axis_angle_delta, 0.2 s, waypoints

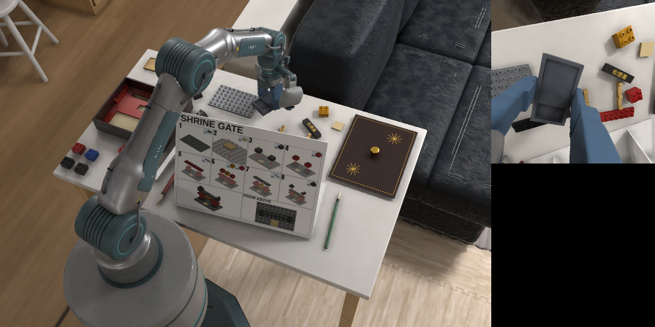R 579 -351 78, -7 -7 -99, -74 -66 10, 58. Base. Camera -528 -422 1376, 56 10 -82, 7 -100 -7

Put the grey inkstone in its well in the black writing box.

position: -0.7 5.3 1.6; rotation: -0.01 -0.01 -1.00 6.5; gripper: 4.8
base: 0.0 0.0 0.0
